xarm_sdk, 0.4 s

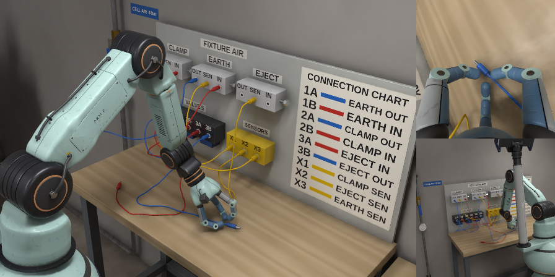R 469 -116 16, 21 -60 -77, -26 73 -64, 21, tips 0 -19 133, 16 9 133, -16 9 132. Base. Camera -397 -860 880, 64 61 -46, 69 -72 0
arm.set_servo_cartesian([469.0, -116.5, 16.1, -140.5, -0.1, -160.7])
arm.set_gripper_position(125)
arm.move_thumb(0.0, -18.7, 132.9)
arm.move_index(15.6, 9.3, 132.7)
arm.move_middle(-15.9, 9.3, 132.4)
base.move(0.0, 0.0, 0.0)

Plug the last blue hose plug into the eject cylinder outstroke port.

arm.set_servo_cartesian([470.5, -121.5, 4.8, -140.5, 0.0, -160.5])
arm.set_gripper_position(92)
arm.move_thumb(0.0, -12.7, 132.9)
arm.move_index(11.5, 7.0, 133.2)
arm.move_middle(-11.8, 7.2, 132.9)
